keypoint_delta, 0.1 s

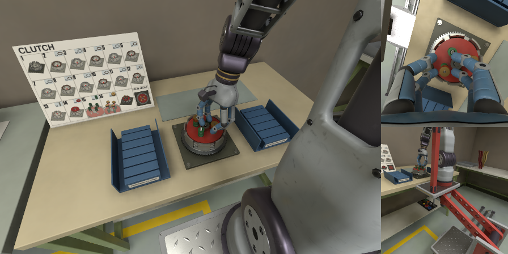R 67 393 354, -17 97 -15, -68 0 74, 27, tips 18 -21 147, 18 21 147, -18 22 147, -18 -22 147. Base. Head -19 49. Camera 1374, 0 76 65, 100 0 0

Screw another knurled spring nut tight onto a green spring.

R496500503536500503504500470t500500500i500500500m500499500r500500500 B500500500
